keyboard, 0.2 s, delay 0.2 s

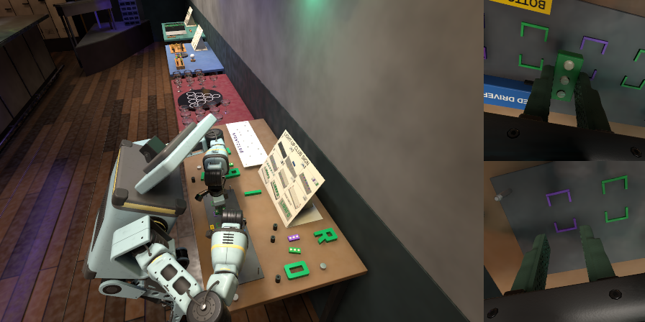R -49 929 584, -1 100 -1, -27 1 96, 33. L -120 947 829, 6 100 2, -26 -1 97, 23. Base. Camera 1018, -1 62 78, 100 2 0

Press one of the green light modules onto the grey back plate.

R> d2 s5 L> d1 f11 s8 x23
